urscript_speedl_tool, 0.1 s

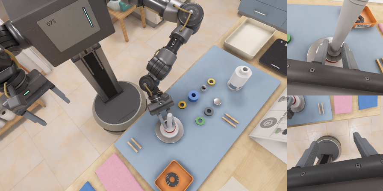R -325 438 192, 20 96 -17, -64 0 -77, 80. L 22 748 231, 36 54 -76, -91 0 -42, 30. Base. Camera 840, -11 88 45, 99 12 0

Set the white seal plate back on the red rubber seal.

speedl(in_tool([0.000, 0.000, 0.000, 0.00, 0.00, 0.00]), a=5) # right
rq_move(69) # right
speedl(in_tool([-0.011, 0.002, 0.007, 0.00, 0.00, 0.00]), a=5) # left
rq_move(199) # left
set_base([0.000, 0.000, 0.00])
